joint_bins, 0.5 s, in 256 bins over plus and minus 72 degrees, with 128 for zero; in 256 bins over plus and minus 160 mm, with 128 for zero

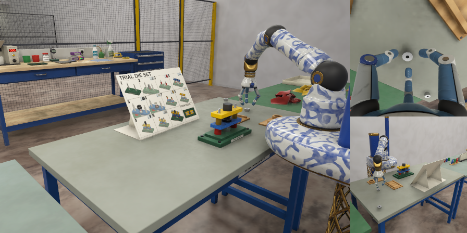R joints 26 61 -20 60 19 63 -55, 549 -353 61, -2 1 -100, 99 16 -2, 52, tips 0 -34 146, 29 17 147, -30 17 146. Torso joints 591. Base. Camera -200 1027 442, 66 -69 -30, -72 -70 1

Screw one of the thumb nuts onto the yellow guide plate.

131 135 129 118 128 131 128 93 128 128 128 128 128 128 128 128 128 128 128 128 128
